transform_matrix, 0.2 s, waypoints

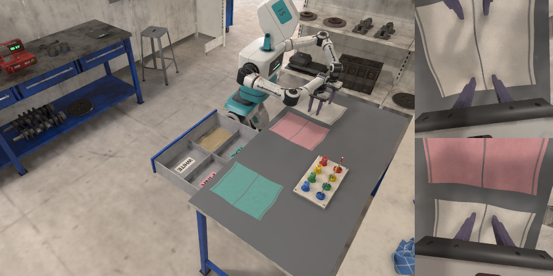R 442 43 858, 0 0 -100, -99 16 0, 48. L 471 216 859, 0 0 -100, -99 16 0, 48. Base. Camera 768 -1625 2052, -44 60 -67, 82 57 -2
right matrix: -0.159 -0.987 0.002 0.442 -0.987 0.159 -0.001 0.043 0.001 -0.002 -1.000 0.858; gripper: 0.048
left matrix: -0.161 -0.987 -0.002 0.471 -0.987 0.161 0.002 0.216 -0.002 0.002 -1.000 0.859; gripper: 0.048
base: 0.000 0.000 0.000

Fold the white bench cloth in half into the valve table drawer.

right matrix: -0.158 -0.987 0.001 0.442 -0.987 0.158 -0.001 0.043 0.001 -0.002 -1.000 0.852
left matrix: -0.162 -0.987 -0.002 0.470 -0.987 0.162 0.003 0.216 -0.002 0.003 -1.000 0.853
